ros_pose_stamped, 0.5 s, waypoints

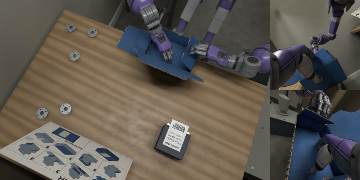R 458 -81 817, -3 4 -100, 43 90 2, 81, tips 15 -3 124, 21 92 126, 4 94 125, -13 94 122. L 436 76 896, 5 -63 -78, -6 77 -63, 69, tips 15 -5 125, 21 -90 125, 4 -88 125, -13 -90 121. Base. Camera 963 47 1792, -25 -15 -96, -49 87 -1
right_pose: {position: {x: 0.4576, y: -0.0814, z: 0.8168}, orientation: {x: -0.222, y: -0.975, z: -0.016, w: 0.019}}
right_gripper: {position: 0.0807}
right_thumb: {thumb_x: 0.0148, thumb_y: -0.0028, thumb_z: 0.1243}
right_index: {index_x: 0.0211, index_y: 0.0921, index_z: 0.1257}
right_middle: {middle_x: 0.0042, middle_y: 0.0937, middle_z: 0.1250}
right_ring: {ring_x: -0.0127, ring_y: 0.0944, ring_z: 0.1216}
left_pose: {position: {x: 0.4357, y: 0.0762, z: 0.8964}, orientation: {x: -0.035, y: 0.941, z: -0.335, w: 0.014}}
left_gripper: {position: 0.0690}
left_thumb: {thumb_x: 0.0145, thumb_y: -0.0047, thumb_z: 0.1247}
left_index: {index_x: 0.0212, index_y: -0.0899, index_z: 0.1254}
left_middle: {middle_x: 0.0037, middle_y: -0.0876, middle_z: 0.1250}
left_ring: {ring_x: -0.0127, ring_y: -0.0897, ring_z: 0.1214}
base: {forward: 0.0000, left: 0.0000, turn_left: 0.000}

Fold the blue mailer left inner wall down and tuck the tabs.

right_pose: {position: {x: 0.4564, y: -0.0823, z: 0.8056}, orientation: {x: -0.221, y: -0.975, z: -0.021, w: 0.023}}
right_gripper: {position: 0.0663}
right_thumb: {thumb_x: 0.0148, thumb_y: 0.0034, thumb_z: 0.1252}
right_index: {index_x: 0.0210, index_y: 0.0924, index_z: 0.1257}
right_middle: {middle_x: 0.0042, middle_y: 0.0932, middle_z: 0.1258}
right_ring: {ring_x: -0.0127, ring_y: 0.0946, ring_z: 0.1216}
left_pose: {position: {x: 0.4382, y: 0.0600, z: 0.8830}, orientation: {x: -0.037, y: 0.966, z: -0.256, w: 0.010}}
left_gripper: {position: 0.0632}
left_thumb: {thumb_x: 0.0149, thumb_y: -0.0069, thumb_z: 0.1242}
left_index: {index_x: 0.0212, index_y: -0.0863, index_z: 0.1254}
left_middle: {middle_x: 0.0038, middle_y: -0.0849, middle_z: 0.1250}
left_ring: {ring_x: -0.0127, ring_y: -0.0867, ring_z: 0.1214}
